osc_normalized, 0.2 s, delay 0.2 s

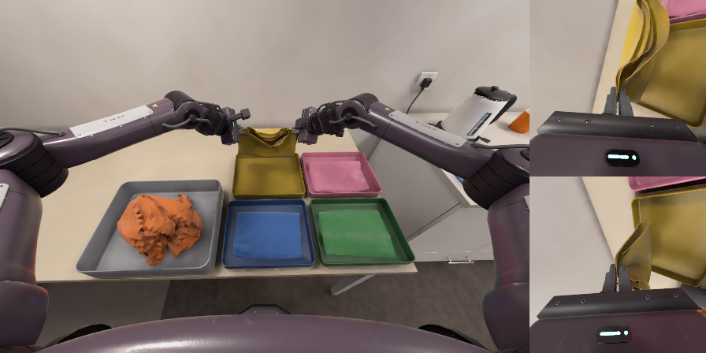R 724 -114 250, 66 35 -67, -74 15 -65, 4. L 718 88 253, 67 -32 -67, -74 -19 -65, 4. Base. Head 0 50. Camera 135 0 691, 64 0 -77, 0 -100 0

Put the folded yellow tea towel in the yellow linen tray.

[0.091, 0.009, -0.129, -0.006, -0.065, -0.019, 0.95, 0.094, 0.003, -0.130, 0.007, -0.062, 0.020, 0.95, 0.000, 0.000, 0.000, 0.000, 0.000]
